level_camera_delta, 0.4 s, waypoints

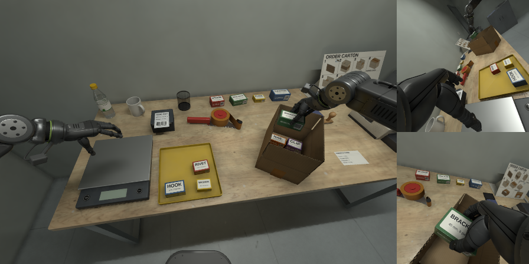R 359 415 434, -33 94 -8, 40 22 89, 50, tips 13 8 104, 17 70 105, 4 70 105, -10 69 102, -23 67 91. L -301 409 307, 21 97 15, -79 26 -56, 81, tips 12 10 103, 18 -89 104, 3 -90 105, -10 -90 102, -23 -88 86. Base. Head 0 49. Camera 1540, 0 75 66, 100 0 0

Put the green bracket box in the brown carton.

R510655500500502499485t500534492i500483497m500490498r500495500l501496500 L500500500t500500500i500500500m500500500r500501501l500500500 B500500500 E500500
